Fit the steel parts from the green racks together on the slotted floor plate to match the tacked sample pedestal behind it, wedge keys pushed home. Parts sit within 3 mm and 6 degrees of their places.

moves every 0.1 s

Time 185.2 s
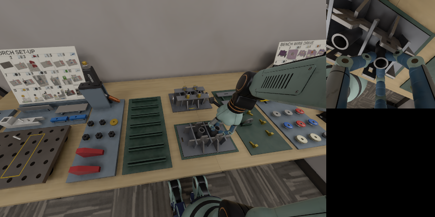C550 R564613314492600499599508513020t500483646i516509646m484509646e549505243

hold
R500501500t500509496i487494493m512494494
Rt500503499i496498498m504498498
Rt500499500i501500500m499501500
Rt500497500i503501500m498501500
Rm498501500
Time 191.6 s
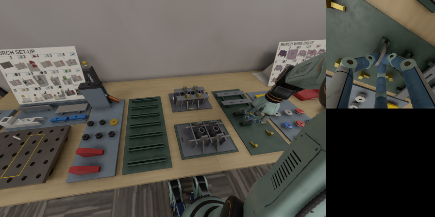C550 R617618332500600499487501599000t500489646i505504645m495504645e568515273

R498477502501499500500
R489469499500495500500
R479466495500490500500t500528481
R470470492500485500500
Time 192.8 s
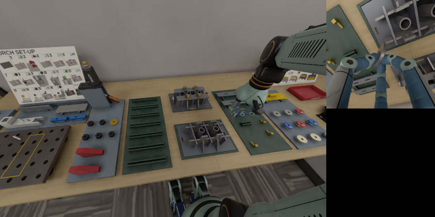C550 R578593323501600500428501569000t500489646i505504645m495504645e549505246

R463495490500482501500
R464496491500482501500
R464497491499482501500
R463499491499482501500
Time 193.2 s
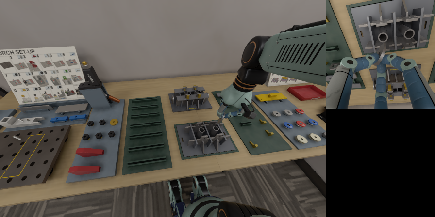C550 R562592318501600500412501547000t500489646i505504645m495504645e549505237

R463501490500482501500
R463503490500482501500
R464505491500482501500
R464509492500482501500
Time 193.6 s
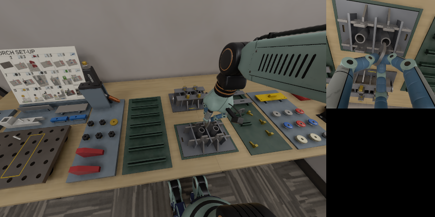C550 R546593314501600500402501521000t500489646i505504645m495504645e552504231

R463512491499482501500
R462519491499482501500
R464526491500483501500
R471534493500486501500
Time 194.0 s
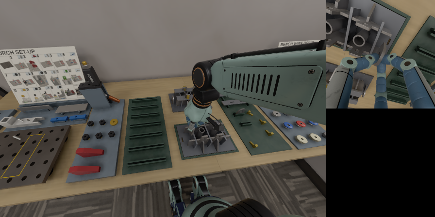C550 R530603310501600500400501495000t500489646i505504645m495504645e557504234

R478539495500489501500
R488535497500494501500
R495526499500498501500
R499513500
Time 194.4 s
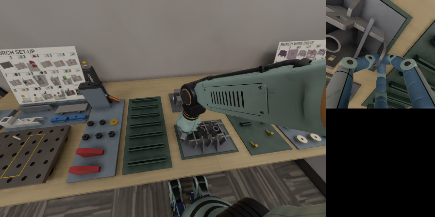C550 R526616308500600500401500487000t500489646i505504645m495504645e555505242

hold
hold
hold
R499502500
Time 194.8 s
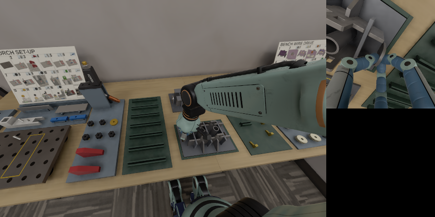C550 R526617308500600500401500487000t500489646i505504645m495504645e555505243

R499504499
R499504499
R499503500
R500503501
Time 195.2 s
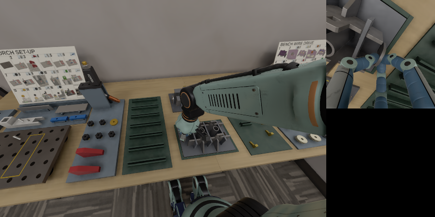C550 R525618308500600500401500487000t500489646i505504645m495504645e554505244

R500503500
R500504500
R500504500
R500503500
